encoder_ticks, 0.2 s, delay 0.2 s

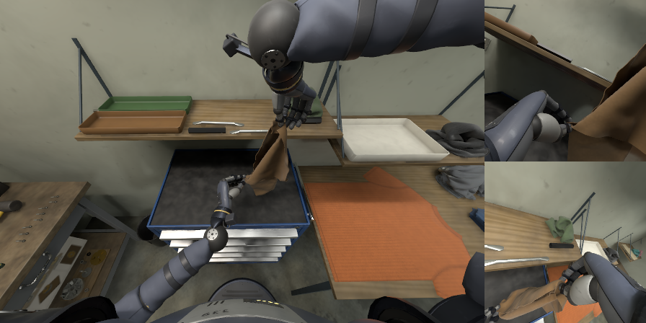R joints 132 23 -109 109 94 -97 119, 482 -102 1400, 0 0 -100, 75 -66 0, 0, tips 15 45 122, 21 58 125, 4 53 125, -13 50 121, -27 52 109. L joints -2 18 -47 112 -73 -38 145, 480 -3 1146, 68 -70 -23, -72 -58 -37, 0, tips 14 -42 125, 20 -53 126, 4 -46 125, -12 -47 122, -28 -49 109. Torso joints 939. Base. Head 0 49. Camera 128 0 1647, 66 0 -75, 0 -100 0
3553,2310,811,3291,3121,944,3397,0,15,45,122,21,58,125,4,53,125,-13,50,121,-27,52,109,2024,2253,1514,3325,1214,1612,3695,0,14,-42,125,20,-53,126,4,-46,125,-12,-47,122,-28,-49,109,939,0,0,2048,2049,2601

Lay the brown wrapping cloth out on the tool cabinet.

3546,2313,810,3304,3111,955,3398,0,17,56,118,20,49,122,4,49,122,-13,50,121,-27,52,109,2033,2331,1534,3384,1288,1611,3639,1,16,-61,117,20,-41,121,5,-43,123,-12,-48,122,-28,-49,109,940,0,0,2048,2049,2601
